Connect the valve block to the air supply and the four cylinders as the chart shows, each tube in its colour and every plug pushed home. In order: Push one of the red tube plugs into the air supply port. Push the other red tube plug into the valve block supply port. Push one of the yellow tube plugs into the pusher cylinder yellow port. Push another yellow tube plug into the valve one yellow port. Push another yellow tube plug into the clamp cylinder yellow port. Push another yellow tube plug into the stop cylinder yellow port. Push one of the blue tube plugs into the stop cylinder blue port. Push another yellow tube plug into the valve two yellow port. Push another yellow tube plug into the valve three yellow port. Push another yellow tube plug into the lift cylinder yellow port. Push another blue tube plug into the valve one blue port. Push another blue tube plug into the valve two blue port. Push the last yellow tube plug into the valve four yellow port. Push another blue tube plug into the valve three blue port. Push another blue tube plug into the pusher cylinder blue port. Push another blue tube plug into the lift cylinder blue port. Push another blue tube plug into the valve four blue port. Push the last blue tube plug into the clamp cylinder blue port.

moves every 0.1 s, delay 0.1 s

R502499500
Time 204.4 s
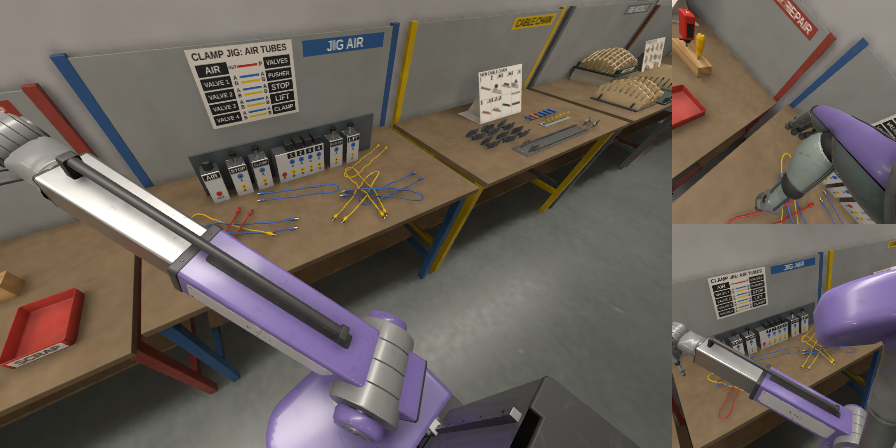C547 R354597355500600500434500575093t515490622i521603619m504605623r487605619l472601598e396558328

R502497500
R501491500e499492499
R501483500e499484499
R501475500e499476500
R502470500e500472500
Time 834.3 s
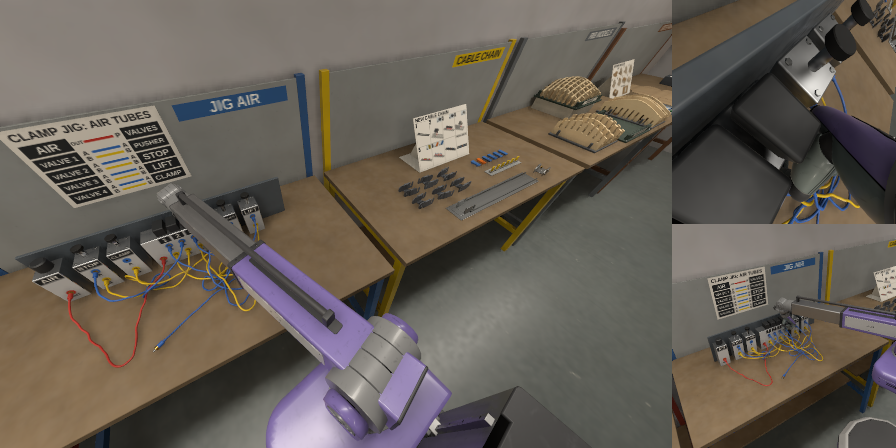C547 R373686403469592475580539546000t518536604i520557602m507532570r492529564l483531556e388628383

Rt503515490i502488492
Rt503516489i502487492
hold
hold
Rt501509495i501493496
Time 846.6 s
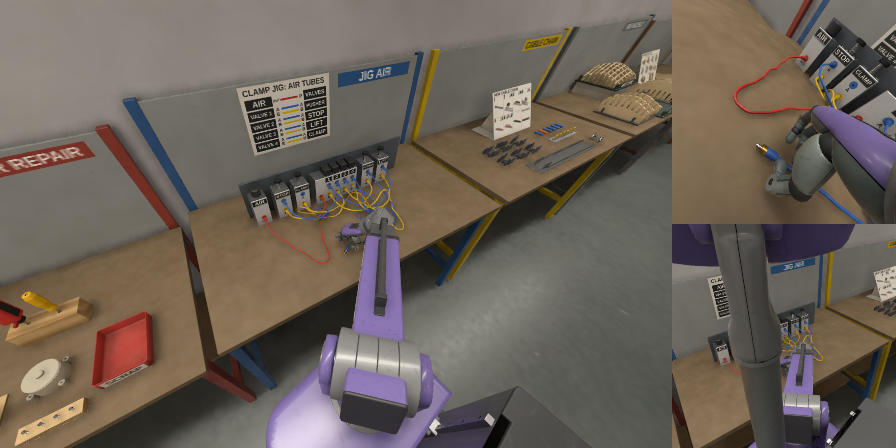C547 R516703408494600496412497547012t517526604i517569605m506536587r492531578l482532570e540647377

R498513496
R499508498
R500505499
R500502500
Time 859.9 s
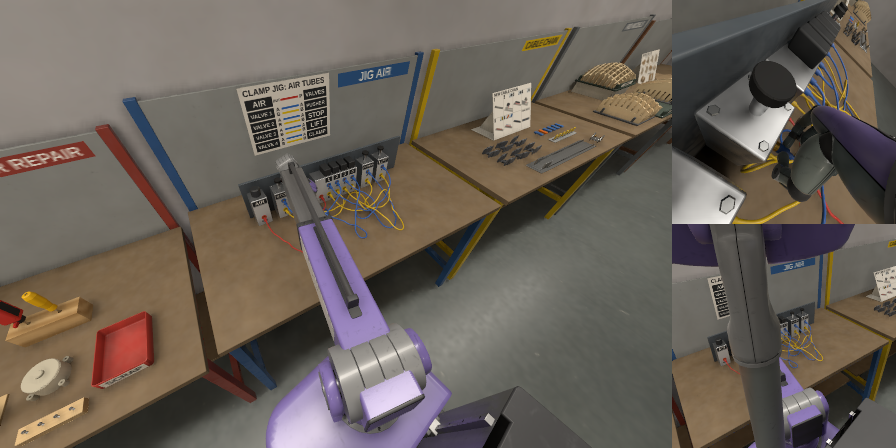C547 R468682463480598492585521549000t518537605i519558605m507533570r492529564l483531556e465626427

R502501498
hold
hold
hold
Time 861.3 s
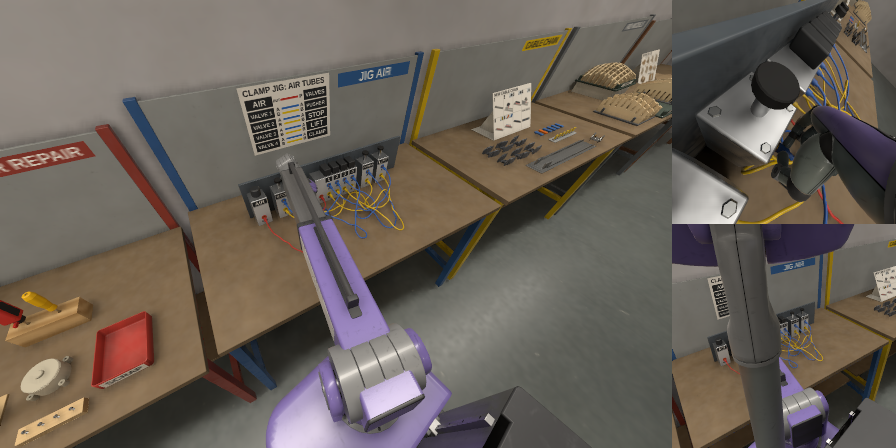C547 R468682464480598492585521549000t518537604i519559605m507533570r492529564l483531556e465626428

hold
R499499501
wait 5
R499499501
R499498502498499499500
R498498502497499498500
R498498502497501499500
R498499501500503500500
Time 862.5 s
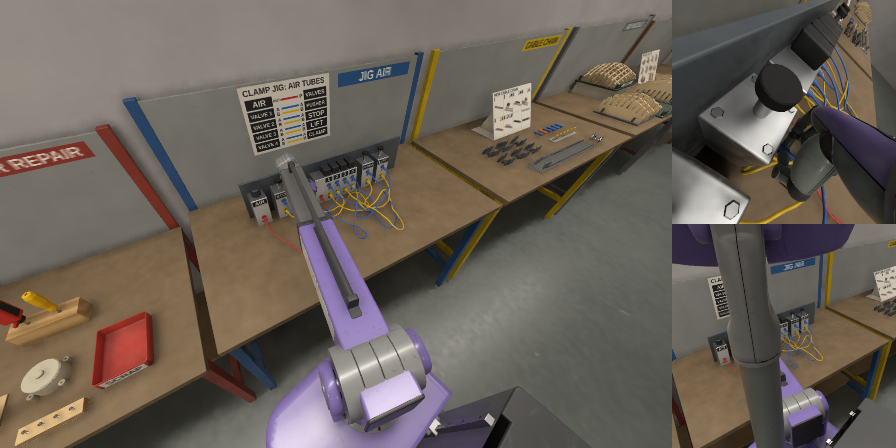C547 R468682464482598490585521549000t518537604i519559605m507533570r492529564l483531556e464626429

R498500501502502501500
R499500502503499502500
R500500502503496502500
R500500502503495502500
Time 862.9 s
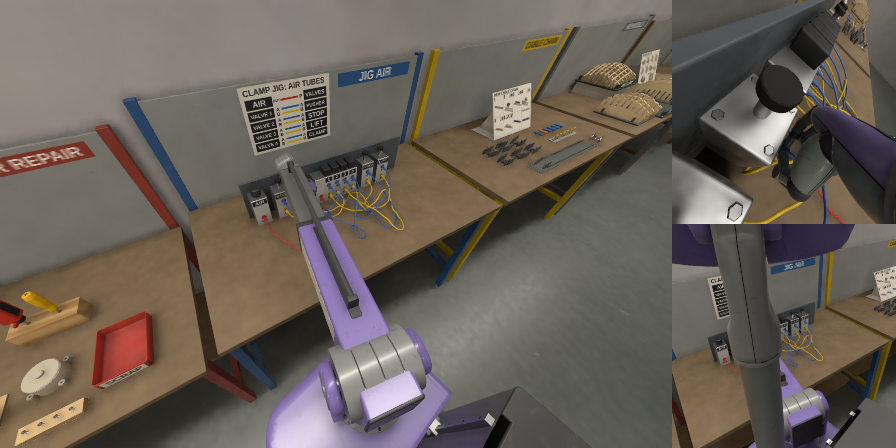C547 R468682465480598492585522548000t517538604i519559605m507533570r492529564l483531556e465626428

R499500502503498501500
R498500502502502501500
R497499502500503500500
R498499502497501499500
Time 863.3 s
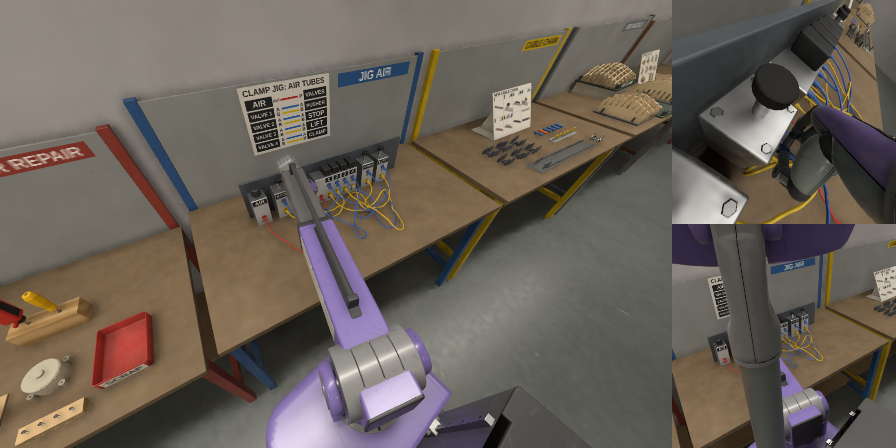C547 R468682465479598494584521550000t517538604i519559605m507533570r492529564l483531556e465626427

hold
R498499502
hold
hold
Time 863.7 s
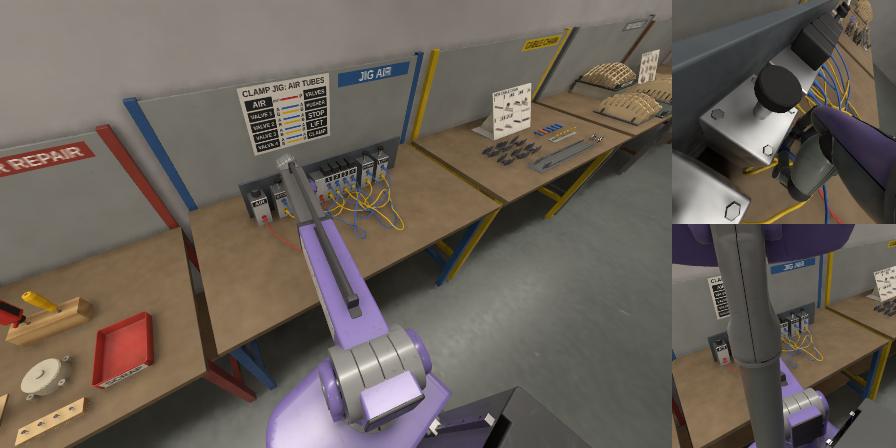C547 R468682465480598492584522549000t517538604i519559605m507533570r492529564l483531556e465626429

R498499503
hold
R497500504501500500500
R497501503504501502500
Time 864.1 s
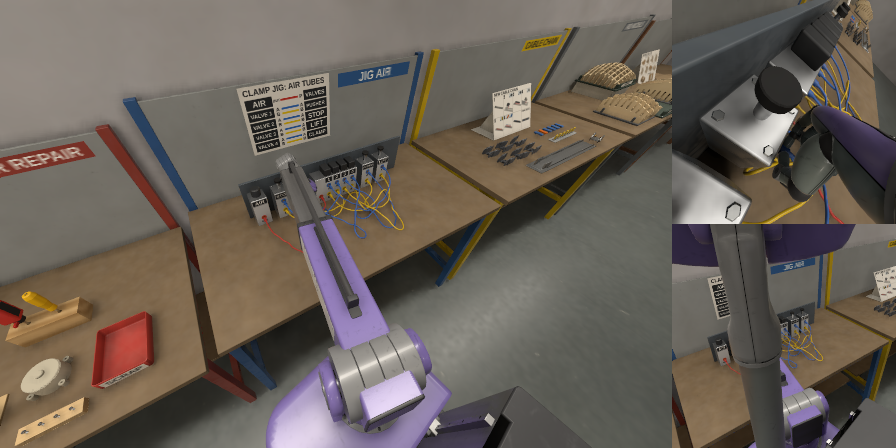C547 R468682465480598492584522549000t517538604i519559605m507533570r492529564l483531556e465626429

R497501504504499502500
R498500504502496501500
R498499505499496499500
R497499504497500498500
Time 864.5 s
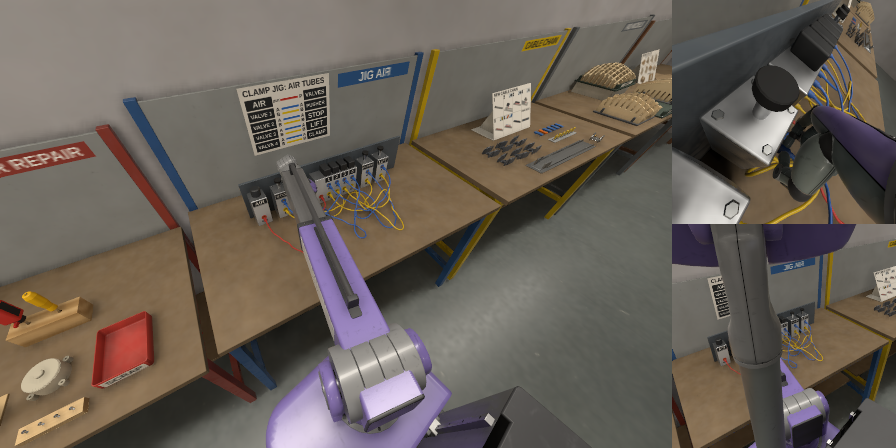C547 R467682466479598494583521552000t517538604i519559605m507533570r492529564l483531556e465626427

R496499504496504498500
R495498504496505498500
R496498504496503498500
R497499505496499498500
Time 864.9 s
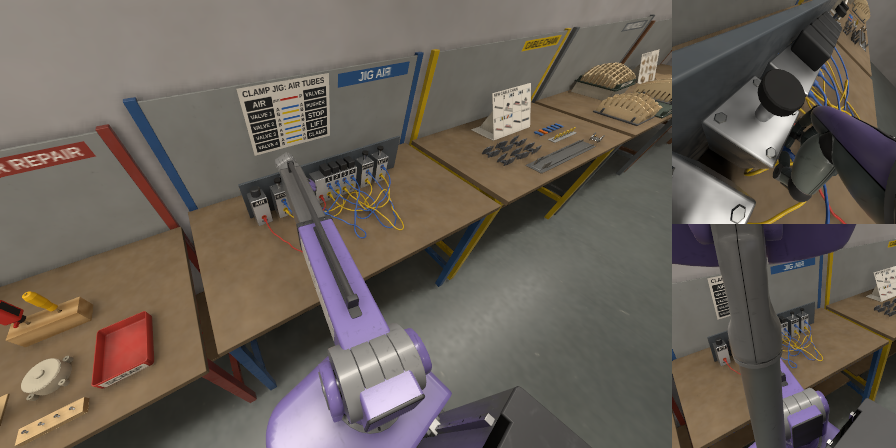C547 R467682466481598491586521546000t517538604i519559605m507533570r492529564l483531556e463626431

R498499504498496499500
R498500503502497501500
R498501503504499502500
hold
